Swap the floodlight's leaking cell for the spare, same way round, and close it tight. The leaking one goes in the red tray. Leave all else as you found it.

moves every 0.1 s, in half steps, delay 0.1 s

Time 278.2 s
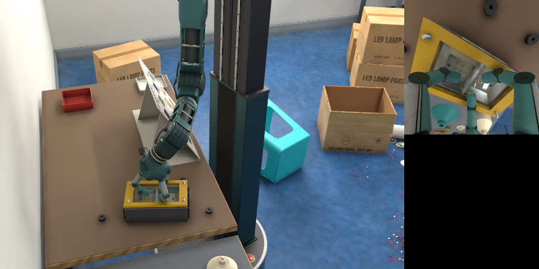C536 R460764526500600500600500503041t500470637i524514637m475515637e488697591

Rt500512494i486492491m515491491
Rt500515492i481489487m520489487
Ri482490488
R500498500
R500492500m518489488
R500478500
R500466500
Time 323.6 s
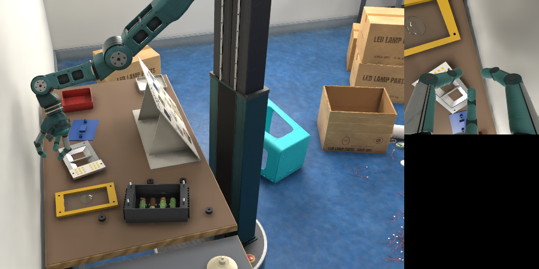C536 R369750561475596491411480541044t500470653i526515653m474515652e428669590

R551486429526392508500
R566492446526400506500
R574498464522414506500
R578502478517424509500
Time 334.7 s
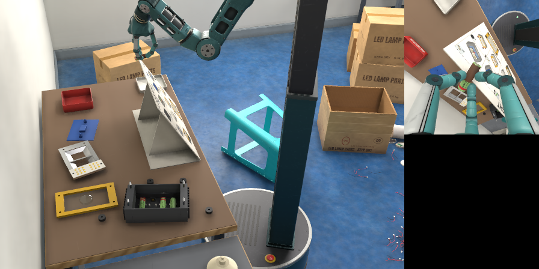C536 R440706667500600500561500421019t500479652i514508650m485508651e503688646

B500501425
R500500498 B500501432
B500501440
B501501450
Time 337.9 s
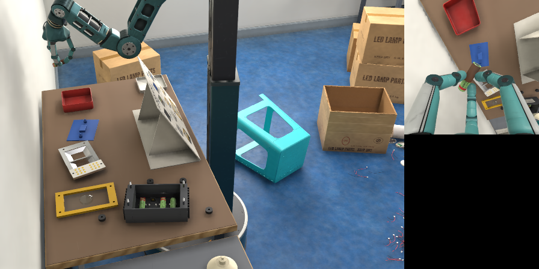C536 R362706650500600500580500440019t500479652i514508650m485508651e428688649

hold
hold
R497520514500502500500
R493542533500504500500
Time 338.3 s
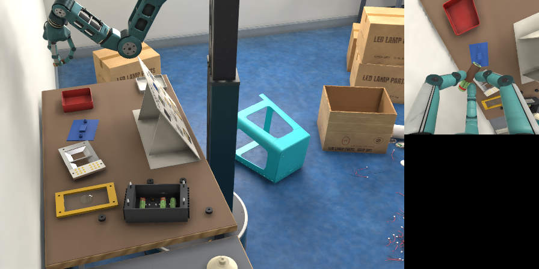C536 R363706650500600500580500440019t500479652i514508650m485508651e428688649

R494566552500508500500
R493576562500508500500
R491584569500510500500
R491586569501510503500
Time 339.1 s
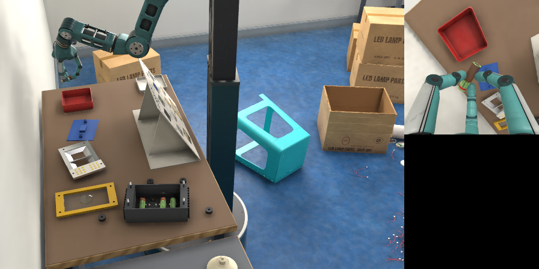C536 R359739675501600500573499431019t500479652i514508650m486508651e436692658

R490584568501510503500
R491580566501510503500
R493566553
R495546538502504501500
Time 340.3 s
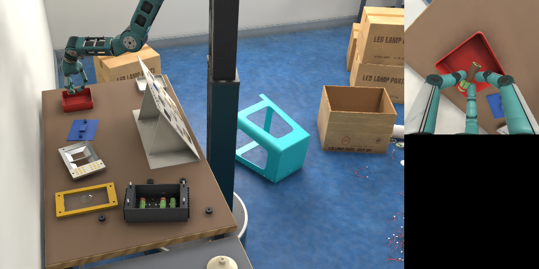C536 R357764693500600500566500425019t500479652i514508650m486508651e431689665

R503560499
R500546500
R500532500
hold
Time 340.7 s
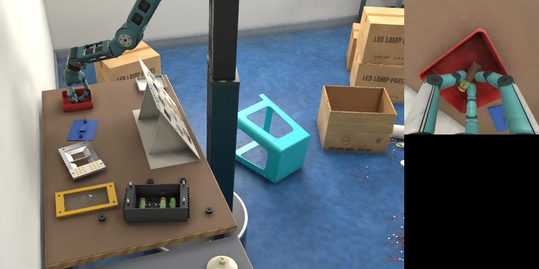C536 R358775692500600500566500425019t500479652i514508650m486508651e427687666

hold
hold
R500502500
hold
hold
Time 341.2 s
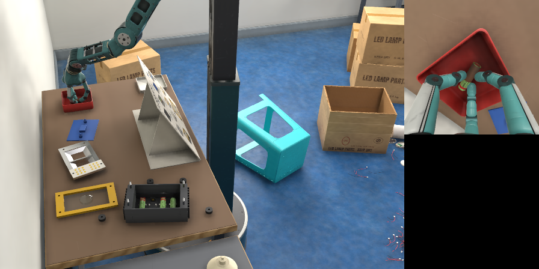C536 R358776692500600500566500425018t500479652i514508650m486508650e426687666

Rt500506498i497498499
Rt500503499i499500500m499500500
Rt500498500i505503502m495503502
Rt500495500i509505502m491505502
Rt500495500i509505502m491505502
Rt500496500i506504501
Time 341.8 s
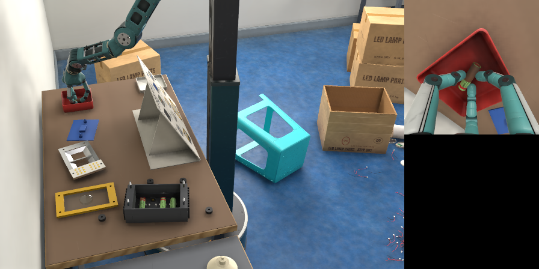C536 R358776692500600500566500425026t500477652i517510651m482510652e426687666

R500496500
R500480500i501500500
R500460500
R502450501t500501500
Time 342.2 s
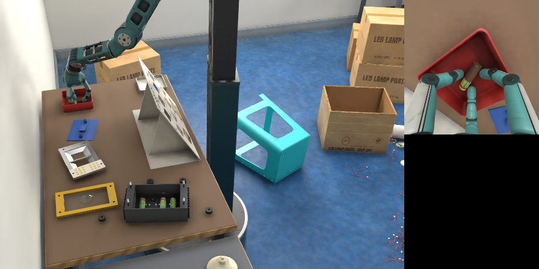C536 R358775692500600500566500425037t500473652i523513652m477513653e427687666

R505446503500502500500m501500500
R522446522500518500500
R541446546500536500500
R562452569498556499500
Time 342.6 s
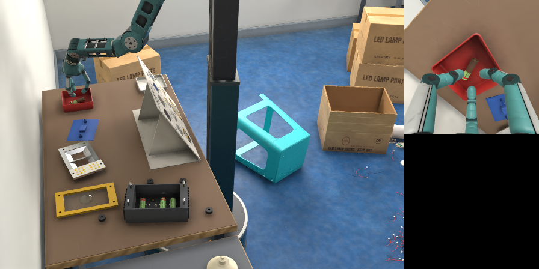C536 R359764694499600500563501422036t500474652i523513652m477513653e433690665

R578460585498570499500
R585464593501576498500
R585466593501578498500
R592474586501580498500
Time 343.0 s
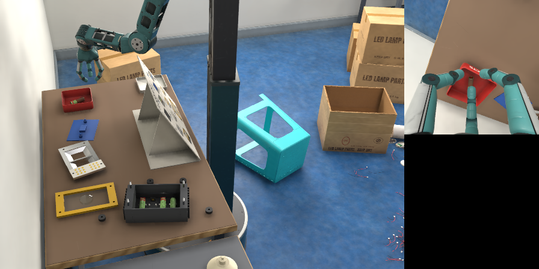C536 R374754710499600500521500402036t500474652i523513652m477513652e440693668

R601486577499582497500
R611504564499584497500
R618518552501586498500
R622532536501584498500
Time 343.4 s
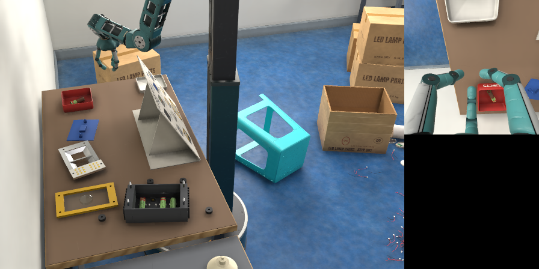C536 R395751726499600499464499407036t500474652i523513652m477513652e444693673

R622540524501582498500
R618544518499578497500
R609540518499572497500
R588534515499558497500
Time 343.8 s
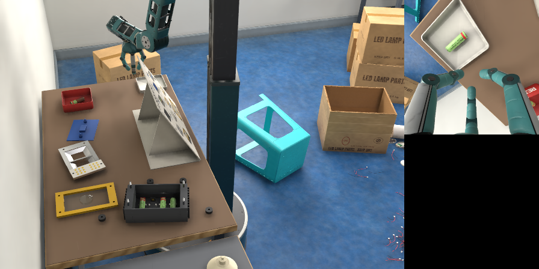C536 R420759732499600500418499443036t500474652i523513652m477513652e451694674

R563524510501542498500
R532510504501522498500
R511504501
hold
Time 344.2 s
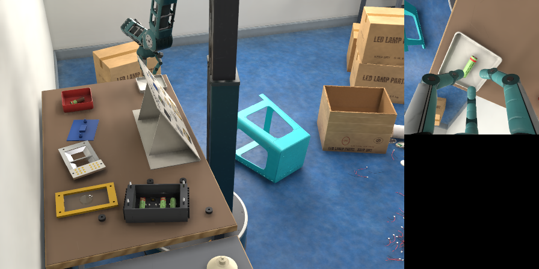C536 R434764734499600500404499472036t500474652i523513652m477513652e454695676

hold
hold
hold
R500518500
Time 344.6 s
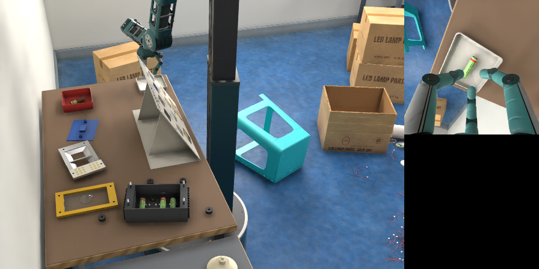C536 R434764735500600500404500472036t500474652i523513652m477513652e454695676

R500540500
R500552500
R500550500
R500538500
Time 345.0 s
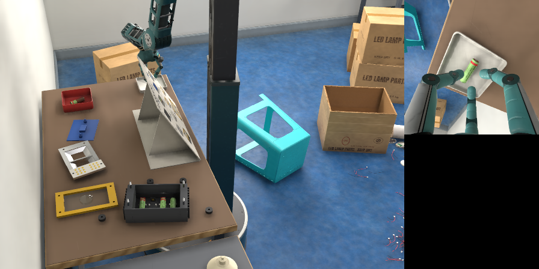C536 R434771735500600500404500472036t500474652i523513652m477513652e453694677

R500524500
hold
R500504500
hold
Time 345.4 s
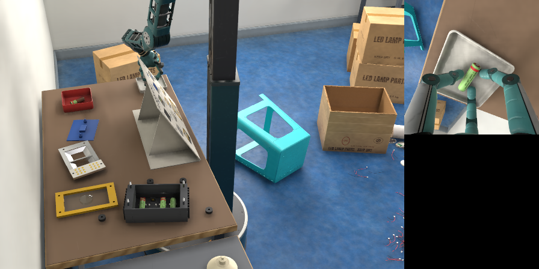C536 R434777735500600500404500472036t500474652i523513652m477513652e452693679

hold
R500498500t500502500i498499500m502499500
Rt500504500i496498500m504497500
Ri496498500
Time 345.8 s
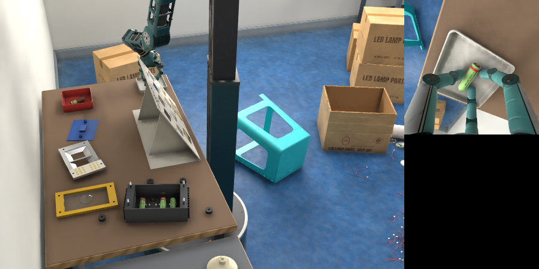C536 R434777735500600500404500472034t500475652i522513652m478513653e452693679

Rt500504500i496498500m504497500
Rt500504500i496498500m504497500
Rt500499500i496498500m505497500
Ri495497500m500500499
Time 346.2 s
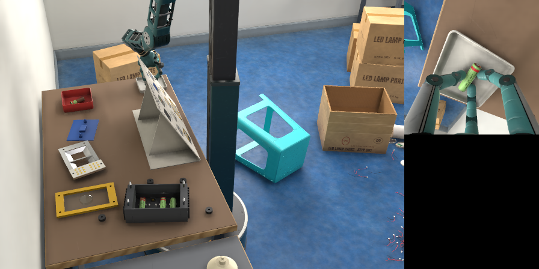C536 R434776735500600500404500472025t500479653i518511653m482510653e452693679

Ri495497500
Ri495497500
Ri498499499m501500500
Rt500505498i495497497m505497498
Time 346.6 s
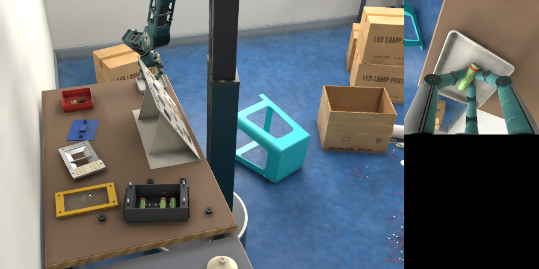C536 R434777735500600500404500472024t500476653i514508653m482510652e452693679

Rt500507498i493496496m508495497
R500494500
R500488500t500507498m504497499
R500476500t500507497m502499499
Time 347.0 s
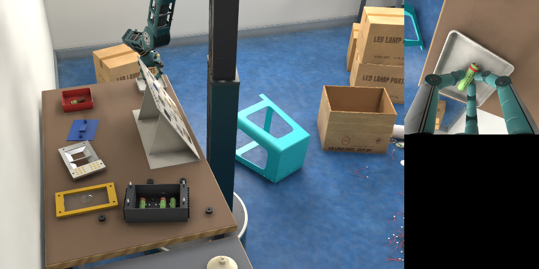C536 R434776735500600500404500472018t500477653i512507652m487507651e452693679

R500468500i496496497
R501476498i496496497m501498499
R500490500i496496497m501498499
Ri497496498m501498499
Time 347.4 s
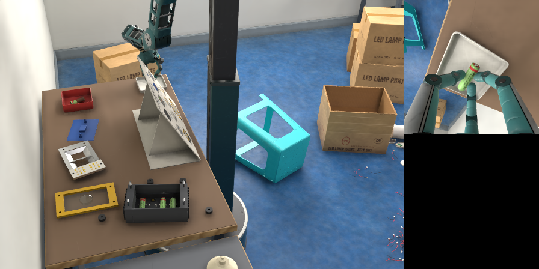C536 R434771735500600500404500472018t500477652i512507651m487508651e453694677

Ri497496498m501498499
R500496500500498500500i497496498m501498499
R497476498500496500500i497495498m501497499
R487454495500492500500i497495498m501497499
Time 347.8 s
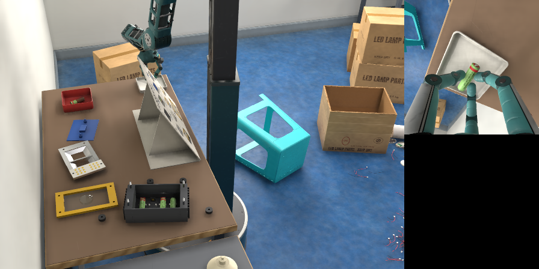C536 R434770735500600500404500471018t500477652i512507651m487508651e453694677

R460438485500478500500i497495498m501497499
R433430476501462498500i497495498m501497499
R417428472501452498500i498495498m500497499
R412430469498448499500t500507497i498495498m500497500
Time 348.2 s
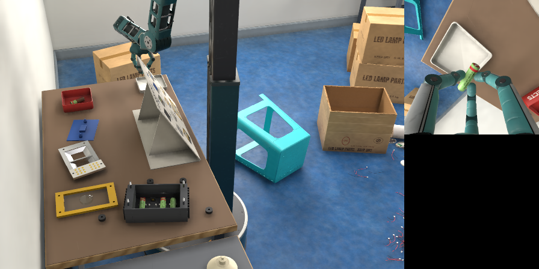C536 R425757731500600501412501453018t500477652i512507651m487508650e453695674

R411430466497448501500i498495498m500497500
R413430463499448502500i498495498m500497500
R417432456500446500500i498495498m500497499
R420436446500446500500i498495498m500497499
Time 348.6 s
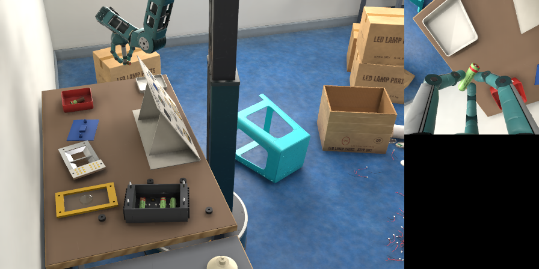C536 R406742724500600500436501424018t500477652i512507651m487508651e448694672

R423440437499448502500i498495498m500497499
R428442428497448501500i498495499m500497500
R436448418498448499500i498495499m500496500
R441452412500450500500t500508497i498495499m500496500
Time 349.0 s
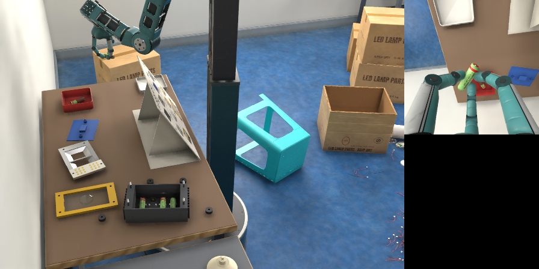C536 R390729710501600500469501405018t500477652i512507652m487508651e442693668

R447456406499452502500i498495498m500496499
R452458402497452501500i498495498m499496499
R453462400497452501500t500507497i498495498m499496499
R454462399497452501500i498495498m499496499
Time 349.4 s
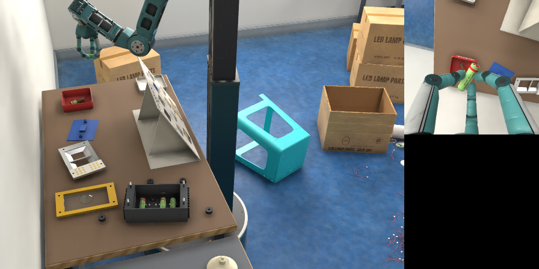C536 R379720690501600501505501400018t500477652i512507652m487508651e438693662

R454462399497454501500i498495498m499496499
R454462401500454500500i498495498m499496499
R454462401500454500500i498495498m499496500
R457462405497454501500i498495498m499496500
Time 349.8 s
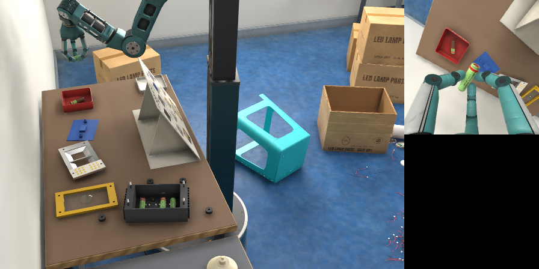C536 R370712669500600501538501407018t500477652i512507652m487508650e433691656

R464470420497462501500i498495498m499496500
R476478445498474499500i498495498m500496499
R486488472500486500500i498495498m500496499
Ri498495498m500496499
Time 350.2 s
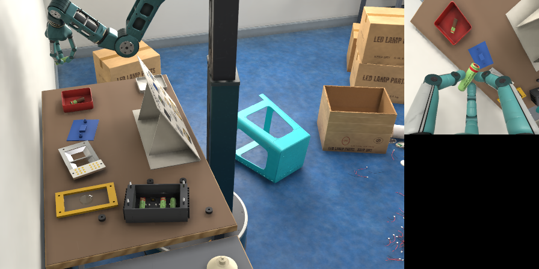C536 R363706654501600501559500419018t500477652i512507652m487508651e426687649

Ri498495498m499496499
R502500501i498495499m499496500
Ri498495498m499496500
Ri498495498m499496500 B494500494
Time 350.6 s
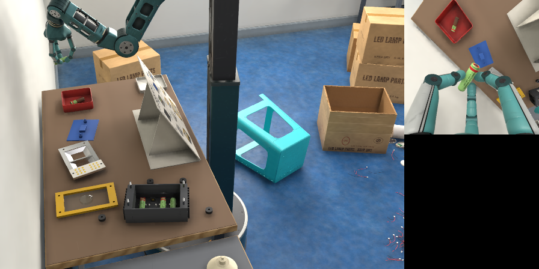C536 R363706654500600501560500420018t500477652i512507652m486508651e426687649

Ri498495498m500496499 B483500483
Ri498495498m500496499 B471501470
R512494504i498495498m500496499 B460502457
R512494506i498495498m499496499 B450503447
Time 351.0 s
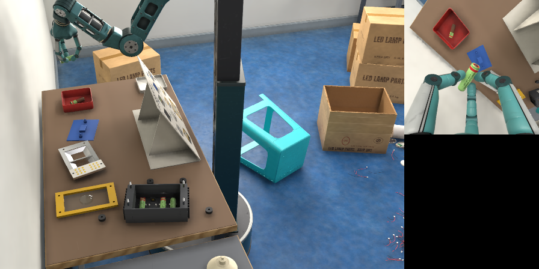C536 R370707661501600501555500417018t500477652i512507652m487508651e432687651

Ri498495498m499496499 B442503441
Ri498495499m499496500 B436504437
Ri498495499m499496500 B433504433
Ri498495498m499496500 B432504432
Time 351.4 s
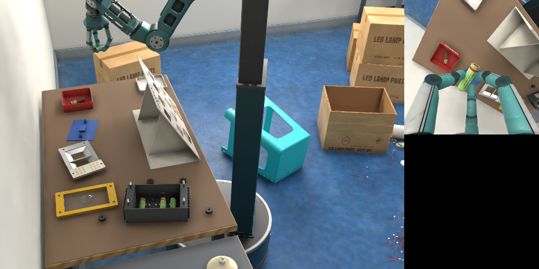C536 R398707681501600500540500408018t500477652i512507652m486508651e455687661

R501498498i498495498m500496500 B433504433
Ri498495498m500496499 B437504437
Ri498495498m500496499 B444504444
Ri498495498m499496499 B452503453
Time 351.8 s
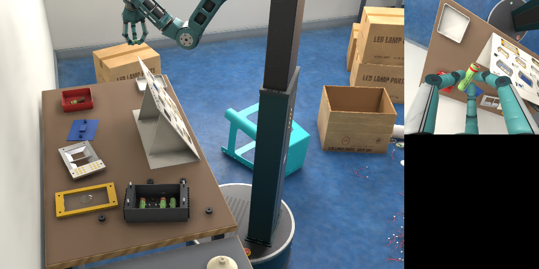C536 R432706697500600500522500402018t500477652i512507652m487508651e484687666

Ri498495498m499496499 B462502464
R492504498i498495498m499496499 B473501475
Ri498495498m499496500 B486501487
R492502500i498495498m499496500 B495501499
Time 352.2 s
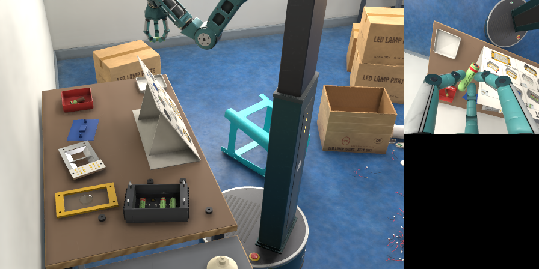C536 R451706702500600500512500401018t500477652i512507652m487508651e502687666

Ri498495498m499496500 B500501512
Ri498495498m500496499 B501501526
R498502498i498495498m500496499 B501501539
Ri498495498m500496499 B500501551
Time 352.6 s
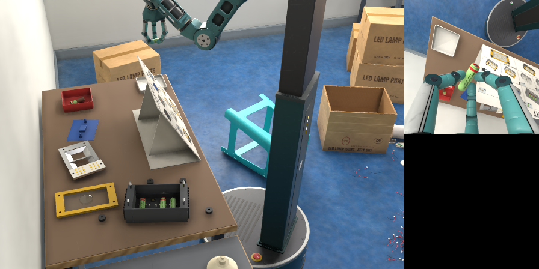C536 R447707697501600500516500401018t500477652i512507652m487508651e502687664

R502498494i498495498m499496499 B500501561
Ri498495498m499496499 B500501569
Ri498495499m499496500 B500501575
Ri498495499m499496500 B499501578
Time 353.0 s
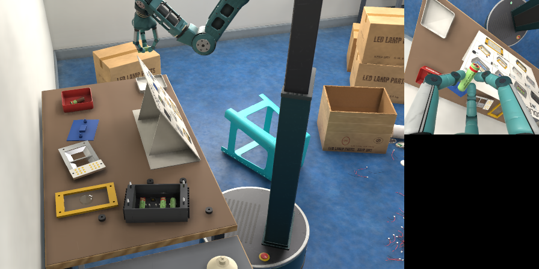C536 R440706675500600500534500406018t500477652i512507651m487508650e499687654

Ri498495498m500496500 B500501578
Ri498495498m500496500 B500501577
Ri498495498m500496499 B500501571
Ri498495498m500496499 B499501564
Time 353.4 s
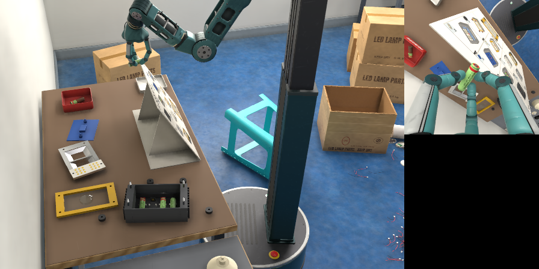C536 R435707647500600501554500416018t500477652i512507652m487508651e498687640

Ri498495498m499496499 B499501555
Ri498495498m499496499 B499501545
Ri498495498m499496499 B500501532
R501500503i498495498m499496499 B500501517
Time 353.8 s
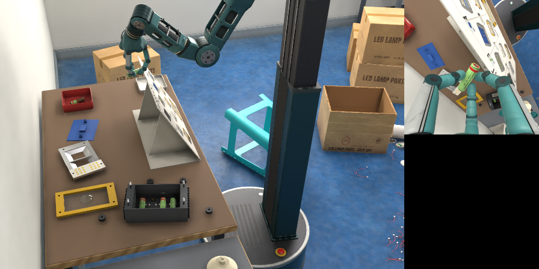C536 R436706628500600501566500425018t500477652i512507652m487508651e500687630

Ri498495498m499496500 B502501508
R499500504i498495498m499496500 B509501511
Ri498495498m500496500 B520501524
R495502496i498495498m500496499 B531502536
